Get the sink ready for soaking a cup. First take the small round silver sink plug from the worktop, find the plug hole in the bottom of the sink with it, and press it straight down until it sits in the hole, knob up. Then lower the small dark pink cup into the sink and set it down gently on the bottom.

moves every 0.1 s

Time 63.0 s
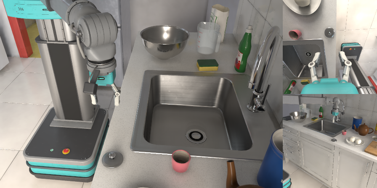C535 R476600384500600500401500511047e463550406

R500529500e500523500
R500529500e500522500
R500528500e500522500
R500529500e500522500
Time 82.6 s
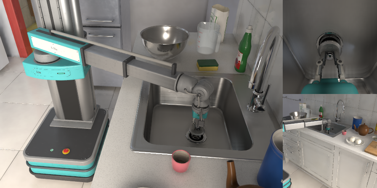C535 R559686452500600500401500511018e538637466

hold
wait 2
R500500499
hold
hold
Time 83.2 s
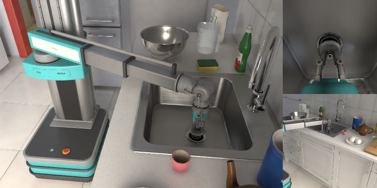C535 R559686452500600500401500511018e538637466

hold
R500502500
R500509500e500509500
R500516500e500516500
R500518500e500518500
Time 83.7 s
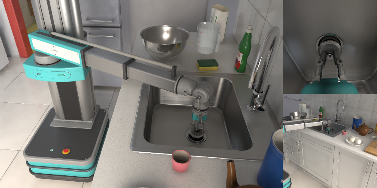C535 R559690452500600500401500511018e538641466

R500513500e500514500
hold
hold
hold
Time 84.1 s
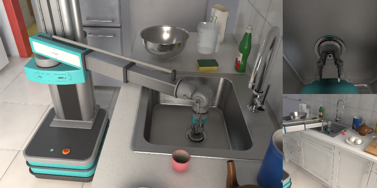C535 R559693452500600500401500511018e538644466

hold
hold
R500501500
R500504500
R500505500
